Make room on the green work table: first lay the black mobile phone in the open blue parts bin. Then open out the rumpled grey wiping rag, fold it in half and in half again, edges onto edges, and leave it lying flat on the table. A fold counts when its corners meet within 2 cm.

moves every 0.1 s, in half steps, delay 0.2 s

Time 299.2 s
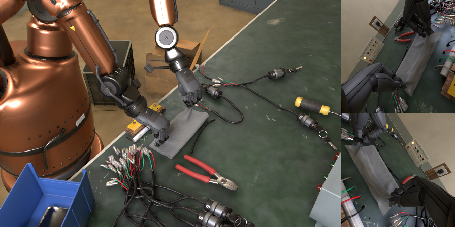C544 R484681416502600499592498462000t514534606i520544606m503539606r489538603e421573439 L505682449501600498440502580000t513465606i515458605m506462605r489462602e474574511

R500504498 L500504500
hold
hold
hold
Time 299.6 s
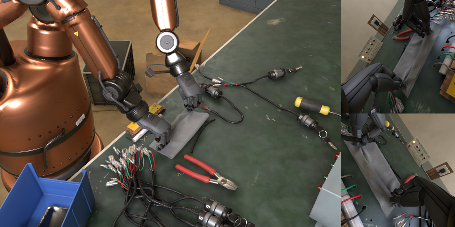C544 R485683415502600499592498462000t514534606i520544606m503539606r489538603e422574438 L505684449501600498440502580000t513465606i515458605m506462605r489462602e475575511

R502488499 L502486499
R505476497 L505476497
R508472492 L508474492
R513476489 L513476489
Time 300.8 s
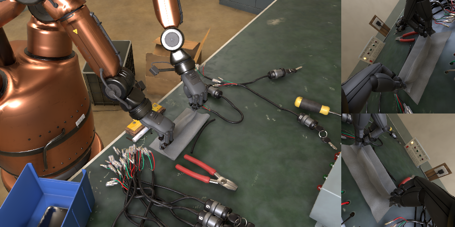C544 R486681414502600499592498462000t514534606i520544606m503539606r489538603e422573437 L508681446501600498440502580000t513465606i515458605m506462605r489462602e475573509

R500514498 L496514501
R500504498
hold
hold
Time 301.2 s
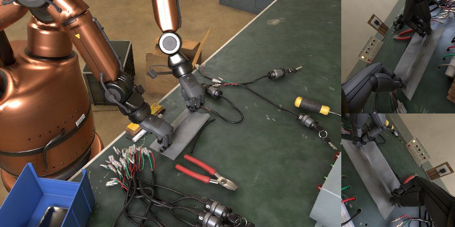C544 R486684414502600499592498462000t514534606i520544606m503539606r489538603e423575437 L507684447501600498440502580000t513465606i515458605m506462605r489462602e476576510

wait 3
R500500500
R500502500
L500502500
R500502500
hold
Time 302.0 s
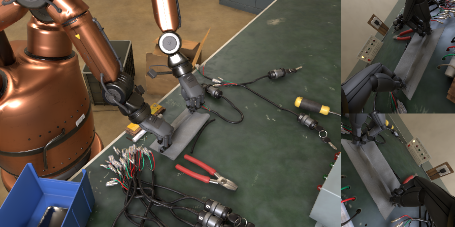C544 R486684414502600499592498462000t514534606i520544606m503539606r489538603e423575437 L507684447501600498440502580000t513465606i515458605m506462605r489462602e476576510

hold
Rm501494496
R498500501t500513495i498494497m501500498r500505500 L498500501t501486495i502506498m498500499r500496500
R496500501t499497498i499507500m501511499r499513501 L497500503t500500498i502496500m498491500r500491500
R493500503t499486499i498513499m501516500r499522501 L497500503t500511499i502487500m498484500r500485500
R493500503t499483499i499516500m501515500r500515500 L497498503t500514499i501487500r500489500
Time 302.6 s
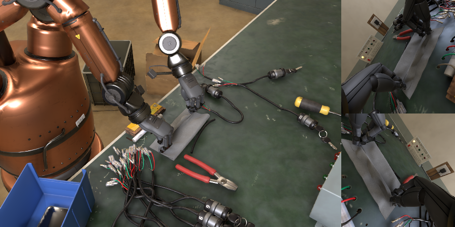C544 R486684414502600499592498462000t513535605i519546606m503542605r489542603e423575437 L507684448501600498440502580000t512464605i516456606m504461605r489459602e476576510

R493500503i499511499m501513500r501507499 L497498503t500511500i501490500m500489500r500493500
R493498503t500494500i499504500m500507500r501504499 L497498503r500495500
R495498503 L497500503m500498500r500496500
R495500503i500499500 L497500503
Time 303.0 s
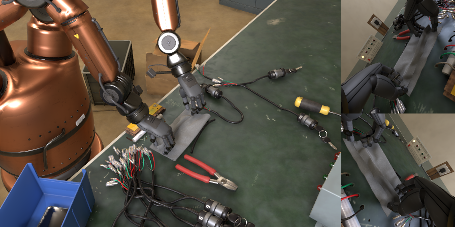C544 R484684414502600499592498462027t512519604i518560605m504558605r489557602e423574437 L507684448501600498440502580018t512476604i517445606m504445605r489447602e475576511

R495502503 L495500503
R495502503 L497500503
R495502503 L498502501
L498502501
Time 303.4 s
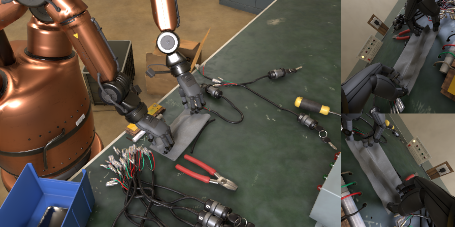C544 R484684415502600499592498462027t513519604i518559605m503559605r489560602e423574437 L506684449501600498440502580019t513476605i518444606m503445605r489445602e475576511

R496500501
hold
L500500500
hold
